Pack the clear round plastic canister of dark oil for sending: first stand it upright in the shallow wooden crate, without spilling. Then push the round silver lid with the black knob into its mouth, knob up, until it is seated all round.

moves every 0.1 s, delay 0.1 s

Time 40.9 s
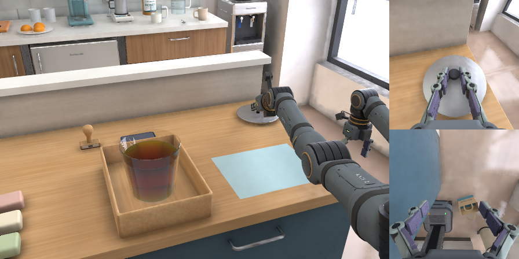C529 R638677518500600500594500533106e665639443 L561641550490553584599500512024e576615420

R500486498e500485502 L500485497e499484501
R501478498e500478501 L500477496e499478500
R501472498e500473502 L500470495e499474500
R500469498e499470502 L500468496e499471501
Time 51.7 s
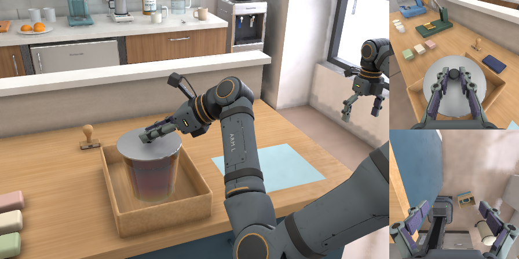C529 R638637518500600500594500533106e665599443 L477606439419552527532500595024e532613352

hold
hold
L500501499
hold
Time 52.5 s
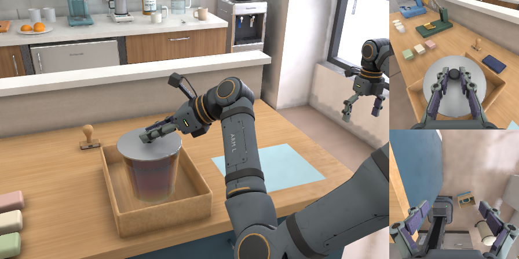C529 R638637518500600500594500533106e665599443 L477606439419552527532500595024e532613352

hold
hold
L500507499
hold
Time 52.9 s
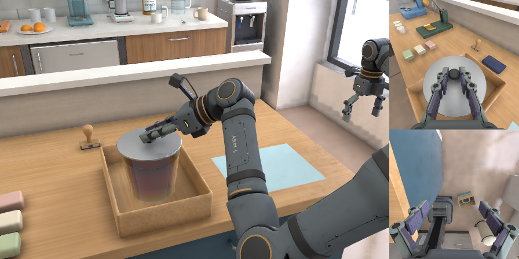C529 R638637518500600500594500533106e665599444 L477606439418551527532500595024e533614352

hold
L499506500
hold
L499505499
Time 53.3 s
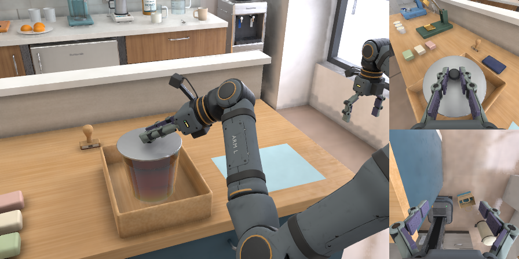C529 R638637518500600500594500533106e665599444 L477606439418551527532500595024e533614352

L499503499
L499502499
L499501499
L500499499
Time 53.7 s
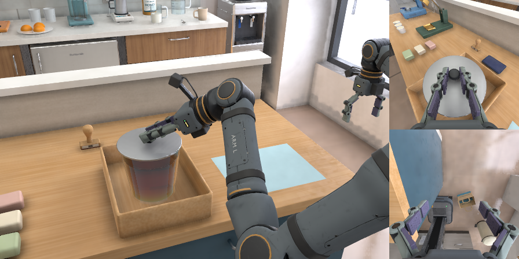C529 R638637518500600500594500533106e665599444 L477606439419551527532500595024e532613352

L500498499
R500499499
hold
hold
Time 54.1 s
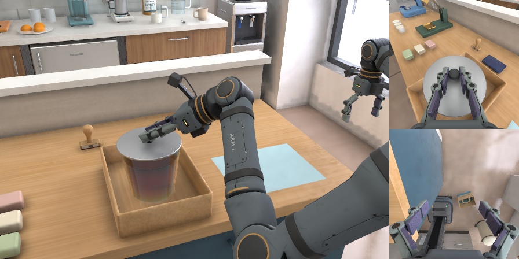C529 R638637518500600500594500533106e665599444 L477606439419552527532500595024e532613352

hold
hold
L502497499
L503497499
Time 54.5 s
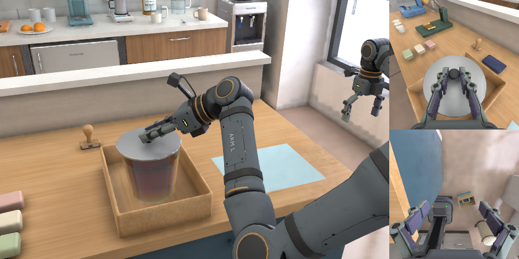C529 R638637518500600500594500533106e665599443 L476606439419553527532500595024e532613352

hold
L503497499
hold
hold
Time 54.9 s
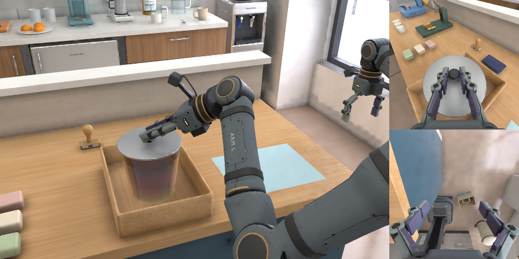C529 R638637518500600500594500533106e665599443 L477606439419553527532500595024e532613352

hold
hold
L502499499
L502500499
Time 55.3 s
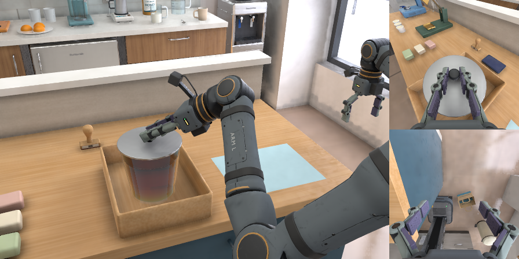C529 R638637518500600500594500533106e665599443 L477606439419553527532500595024e532613352

L502501499
L502501498
hold
hold
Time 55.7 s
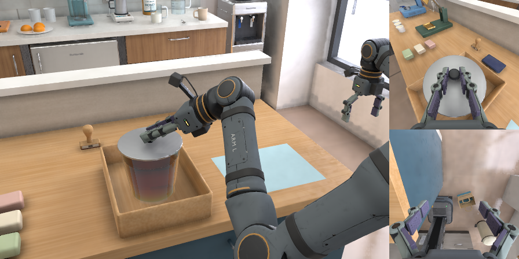C529 R638637518500600500594500533106e665599443 L477606439419552527532500595024e533613352

hold
hold
L500500499
L499500499
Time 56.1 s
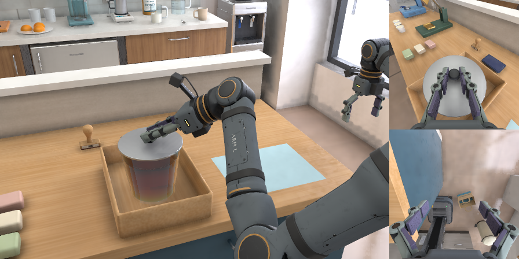C529 R638637518500600500594500533106e665599443 L477606439419552527532500595024e533613352

hold
hold
hold
L499500499
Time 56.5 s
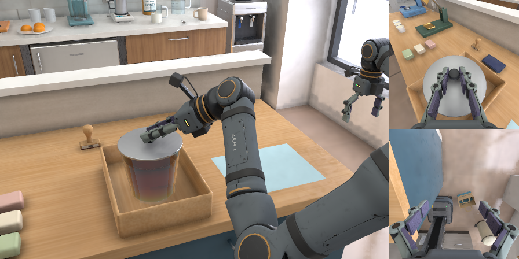C529 R638637518500600500594500533106e665599444 L477606439419552527532500595024e532613352

L499500500
L498501500
L499502500
L499503500
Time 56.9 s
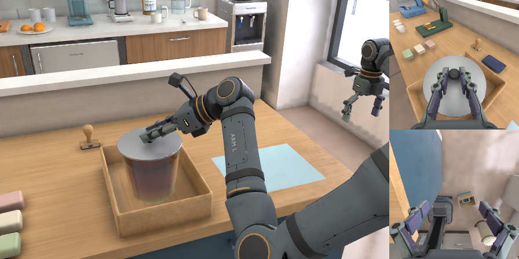C529 R638637518500600500594500533106e665599444 L477606439419552527532500595024e532613352

L500504500
L499506500
L498507499
L498509499
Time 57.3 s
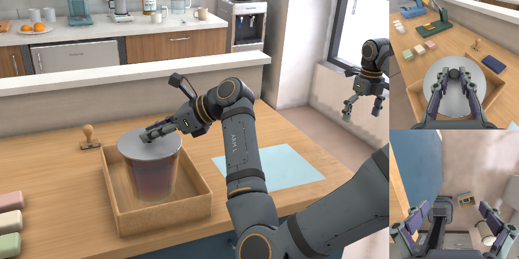C529 R638637518500600500594500533106e665599444 L477606439419552527532500595024e533614352

hold
L498510499
hold
hold
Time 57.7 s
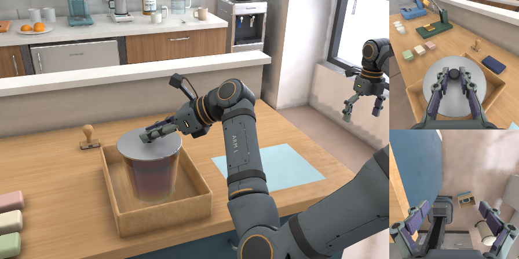C529 R638637518500600500594500533106e665599444 L477606439418551527532500595024e533614352

L499510500
hold
hold
hold
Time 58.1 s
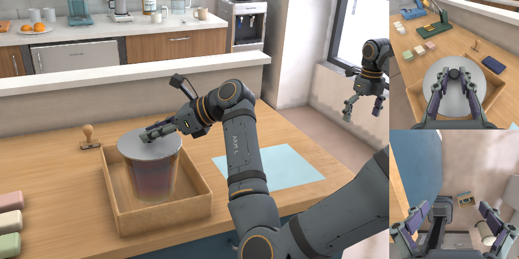C529 R638637518500600500594500533106e665599444 L477606439418550527532500595024e533614352

hold
L499509499
L499507499
L500505499
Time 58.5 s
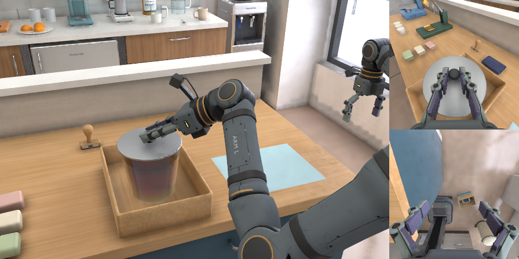C529 R638637518500600500594500533106e665599444 L477606439418550528532500595024e533614352

L500502498
L501500498
L501498498
L502496497
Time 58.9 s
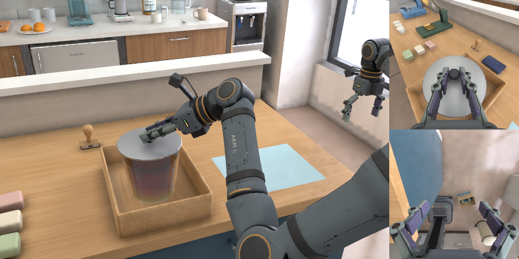C529 R638637518500600500594500533106e665599444 L477606439419552527532500595024e532613352

hold
L503495498
hold
L502497499
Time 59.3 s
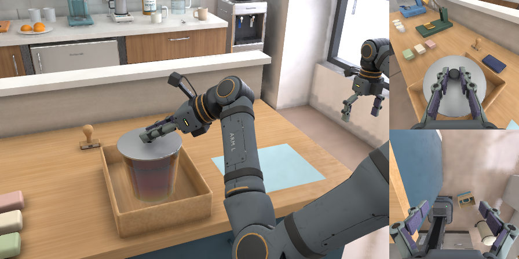C529 R638637518500600500594500533106e665599443 L477606439419553527532500595024e532613352

hold
hold
L501499498
L501500498
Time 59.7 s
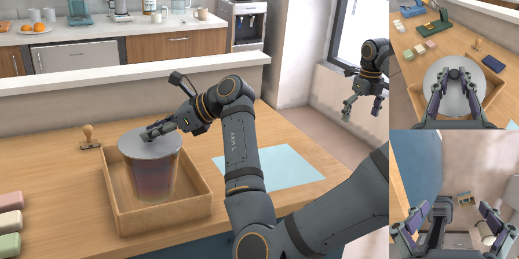C529 R638637518500600500594500533106e665599443 L477605439419553527532500595024e532613352

L501501499
L500501500
hold
hold
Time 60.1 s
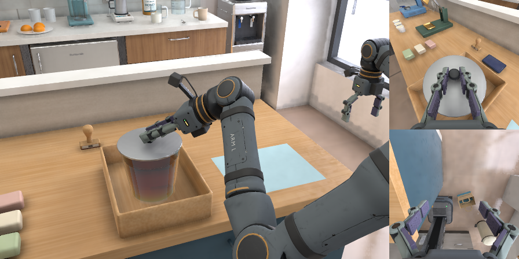C529 R638637518500600500594500533106e665599443 L477606439419553527532500595024e532613352

L501500499
hold
hold
L502500499
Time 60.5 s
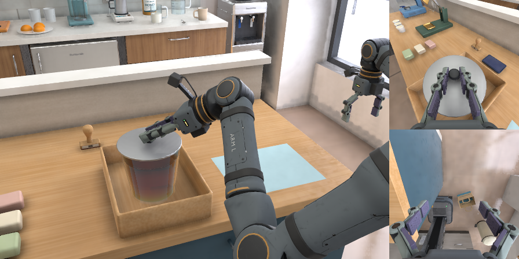C529 R638637518500600500594500533106e665599443 L477606439419552527532500595024e532613352

L503500500
hold
hold
hold
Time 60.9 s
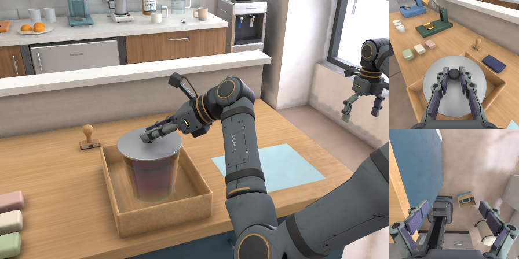C529 R638637518500600500594500533106e665599444 L477606439419552527532500595024e533614352

hold
hold
L501501499
L501502499
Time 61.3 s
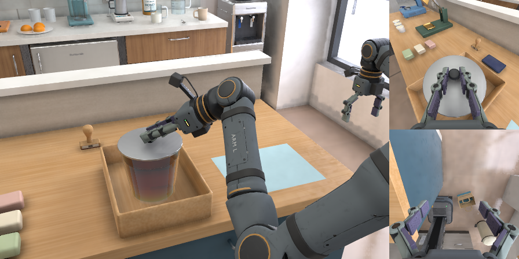C529 R638637518500600500594500533106e665599444 L477606439419552527532500595024e533614352

L500503499
L500505499
L500507499
L499508500
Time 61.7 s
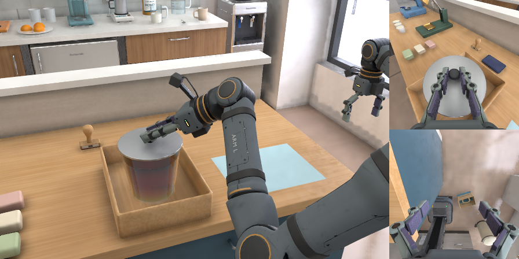C529 R638637518500600500594500533106e665599444 L477606439419552527532500595024e533614352

L499510500
hold
L499511500
hold
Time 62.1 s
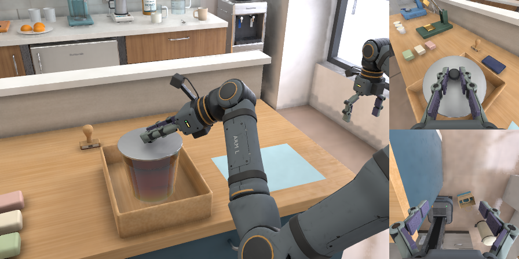C529 R638637518500600500594500533106e665599444 L477606439418550527532500595024e533614352

hold
hold
hold
hold
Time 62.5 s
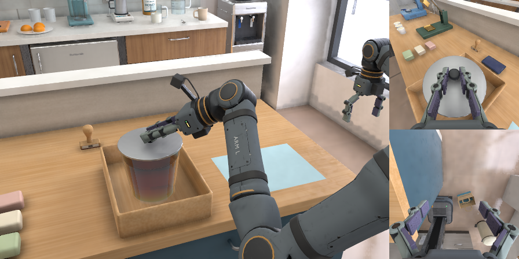C529 R638637518500600500594500533106e665599444 L477606439418550527532500595024e534614352

L499510500
L500508500
L500507500
L500505500
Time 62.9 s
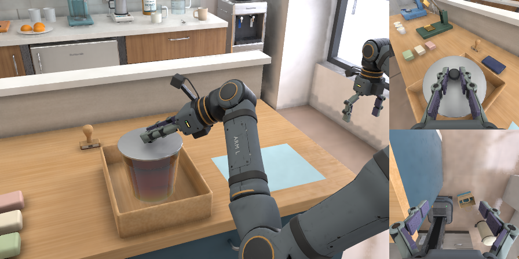C529 R638637518500600500594500533106e665599444 L477606439418550527532500595024e534614352

L500503500
L501502500
hold
hold
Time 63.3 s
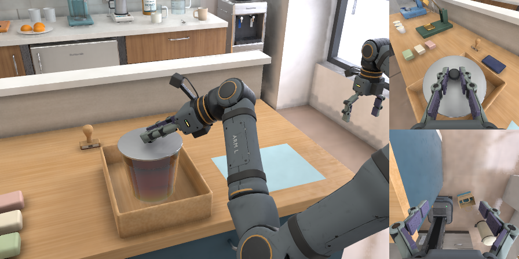C529 R638637518500600500594500533106e665599444 L477606439419551527532500595024e533614352

hold
L501502500500500499540
L501502500500500499540
L501502500500500499540
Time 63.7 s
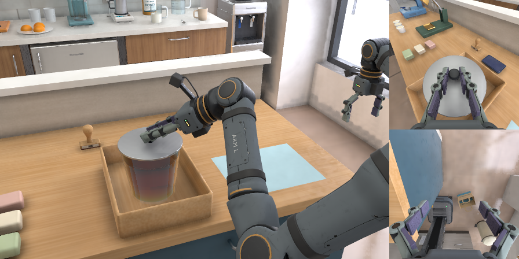C529 R638637518500600500594500533106e665599444 L477606440419552527532500595024e533614353

L501502500500500499540
L501499499500500500540
L501498498500500500540
L501498498500500500540
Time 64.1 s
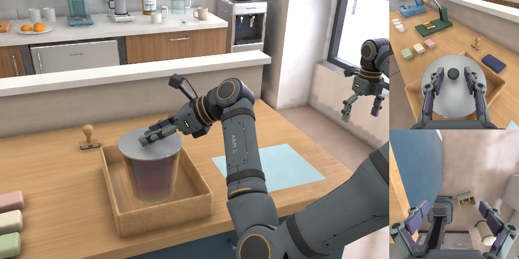C529 R638637518500600500594500533106e665599444 L477607440419553527531500595054e533614353

L501499499500500500538
hold
hold
hold
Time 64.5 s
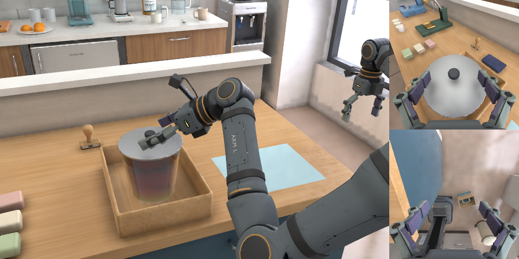C529 R638637518500600500594500533106e665599443 L477607440419553527531500595106e533614353

hold
hold
hold
L502498498
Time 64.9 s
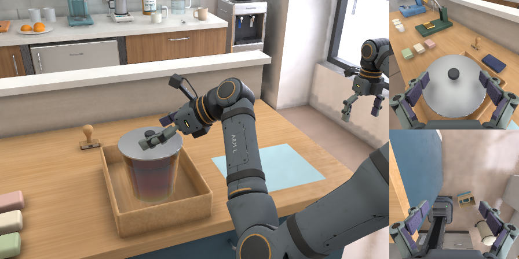C529 R638637518500600500594500534106e665599443 L477607440419553527531500595106e533614353

L503497498
L506494498
L510490498
L513486496
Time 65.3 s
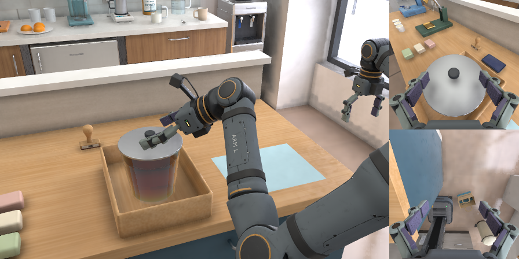C529 R638637518500600500594500533106e665599443 L478607440419553527532500595106e533614353

L515483494
L516480493
L518477493
L518475494
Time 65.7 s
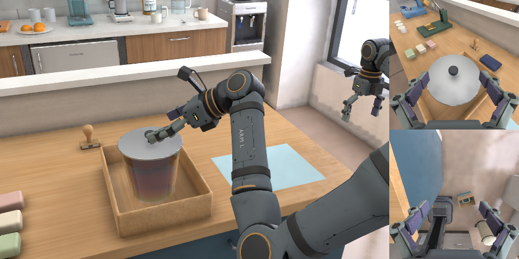C529 R638637518500600500594500533106e665599443 L482602439419552527532500595106e534614354

L518473493
L516473493
L515475493
L514478494
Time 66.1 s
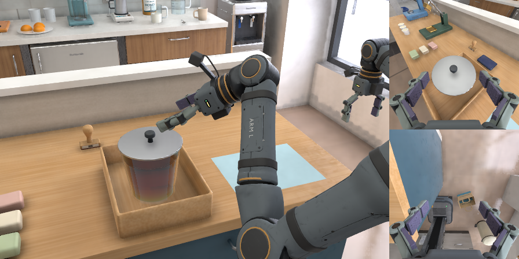C529 R638637518500600500594500533106e665599444 L489593436419553527532500595106e534614358

L512481495
L511484496
L508488496
L505493496
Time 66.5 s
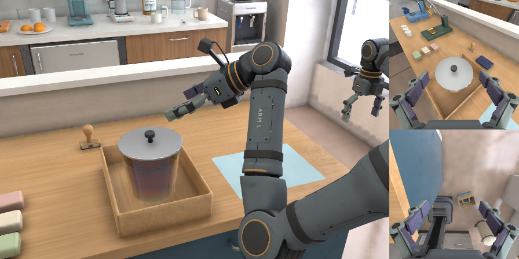C529 R638637518500600500594500533106e665599443 L493586435419553527532500595105e535614363

hold
L501498498
hold
hold
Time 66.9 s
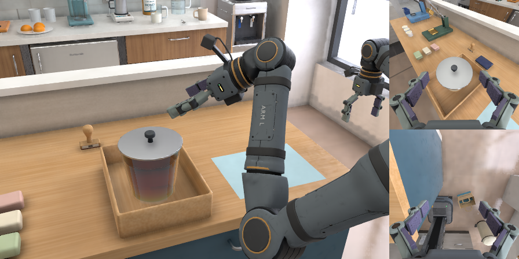C529 R638637518500600500594500533106e665599443 L494584434419553527532500595105e536614364

hold
hold
hold
hold
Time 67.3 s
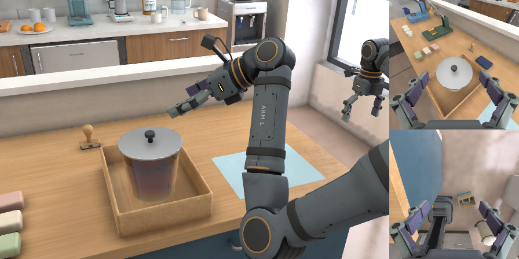C529 R638637518500600500594500533106e665599443 L494584434419553527531500595106e536614364

hold
hold
hold
hold
